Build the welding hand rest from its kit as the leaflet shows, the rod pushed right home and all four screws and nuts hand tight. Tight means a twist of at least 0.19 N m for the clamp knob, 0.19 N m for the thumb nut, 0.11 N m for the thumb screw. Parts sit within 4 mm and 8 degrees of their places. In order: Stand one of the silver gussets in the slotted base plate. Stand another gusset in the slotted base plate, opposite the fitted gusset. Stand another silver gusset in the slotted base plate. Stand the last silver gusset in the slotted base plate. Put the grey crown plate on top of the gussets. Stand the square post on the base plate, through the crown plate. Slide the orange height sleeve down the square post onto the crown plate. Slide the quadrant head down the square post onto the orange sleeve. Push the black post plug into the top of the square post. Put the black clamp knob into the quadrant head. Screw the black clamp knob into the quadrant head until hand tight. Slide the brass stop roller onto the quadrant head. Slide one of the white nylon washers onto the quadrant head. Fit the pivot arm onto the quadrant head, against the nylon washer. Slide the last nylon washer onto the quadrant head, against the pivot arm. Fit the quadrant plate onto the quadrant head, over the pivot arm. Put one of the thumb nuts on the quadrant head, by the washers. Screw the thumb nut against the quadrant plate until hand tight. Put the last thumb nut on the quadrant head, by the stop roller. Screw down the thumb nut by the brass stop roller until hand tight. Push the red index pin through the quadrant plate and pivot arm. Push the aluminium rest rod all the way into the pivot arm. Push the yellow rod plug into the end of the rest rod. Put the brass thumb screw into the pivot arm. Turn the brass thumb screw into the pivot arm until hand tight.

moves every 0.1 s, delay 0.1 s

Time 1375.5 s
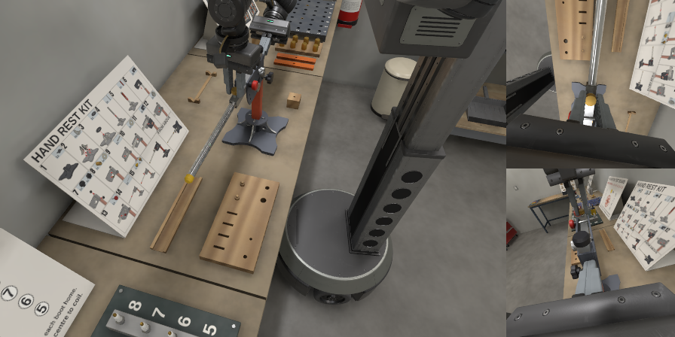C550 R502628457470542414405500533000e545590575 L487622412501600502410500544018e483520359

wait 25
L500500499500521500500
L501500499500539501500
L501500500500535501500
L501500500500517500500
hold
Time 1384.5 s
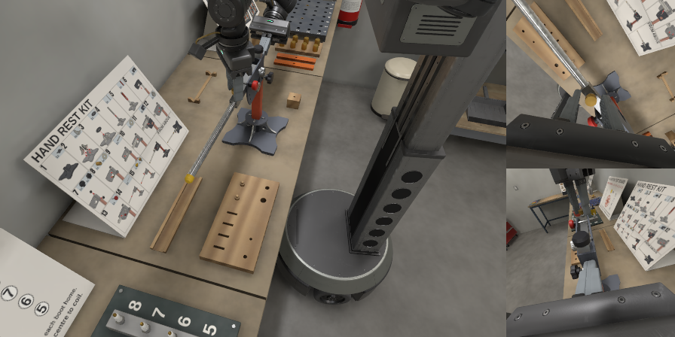C550 R502628457470542414405500533000e546590575 L487622412501600502463498593036e483518360

R506500519 L500478500
R508497520500500500540 L502475501500500500540
R513497523500500500540 L507473499500500500540
R518494526500500500540 L513471496
R520493528500500500540 L517468495
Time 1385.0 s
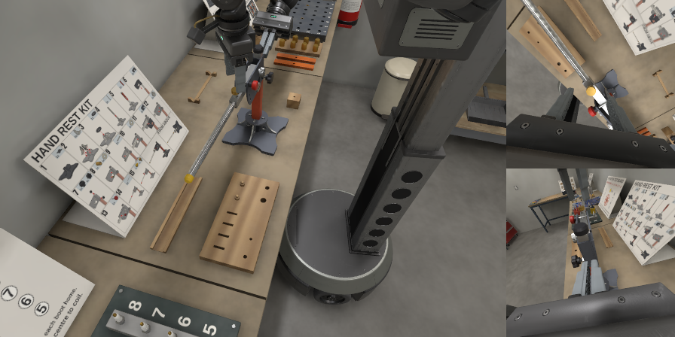C550 R505627466470542414405500533012e552586582 L488613412501600502463498593068e486511358

R520492528500500500540 L518468494
R519493528500500500539 L517468494
R517493527 L514470494e515474492
R512496517 L509481496
L504492499
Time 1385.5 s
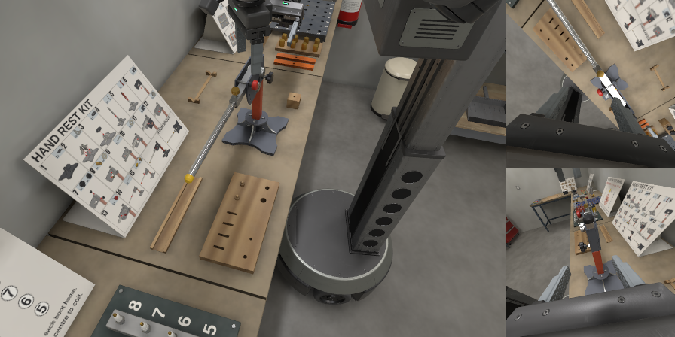C550 R515624479470542415406500533080e565575591 L496597409500600502463498593080e493498353

hold
hold
hold
hold
hold
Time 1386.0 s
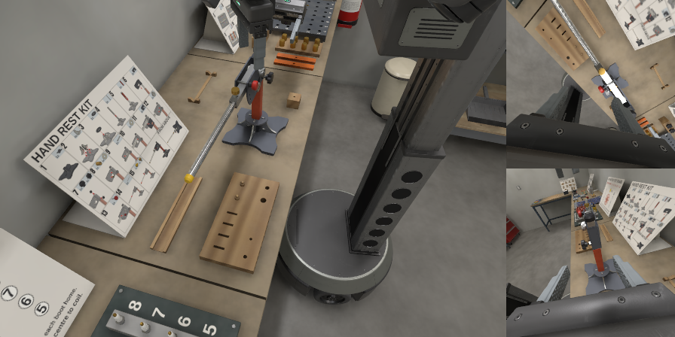C550 R516623481470542414406500533080e567574592 L497595409501600502463498593080e494496353

L501498500
L500497500
L500498500
hold
hold
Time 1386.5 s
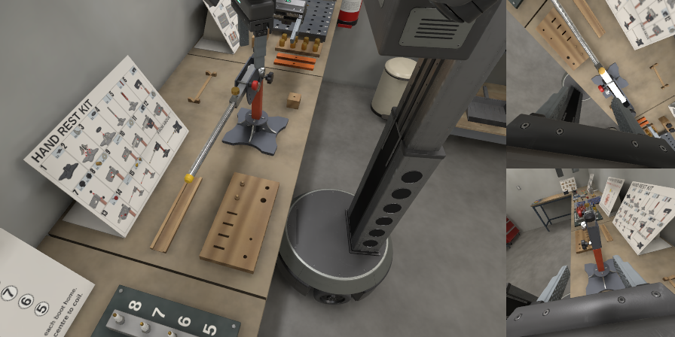C550 R516623481470542414406500533080e567574592 L497594409501600502463498593080e494496353

hold
hold
hold
hold
hold
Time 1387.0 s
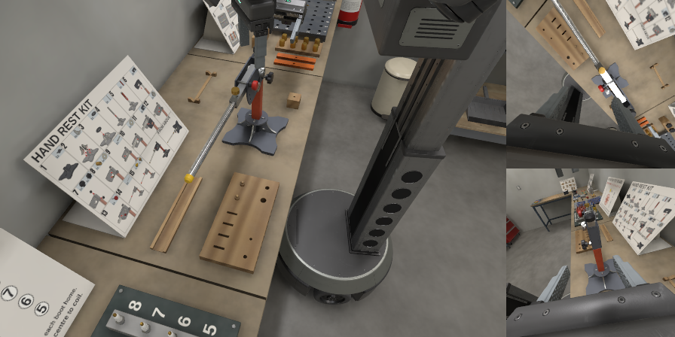C550 R516623481470542414406500533080e567574592 L497595409501600502463498593080e494496353

hold
hold
hold
hold
hold
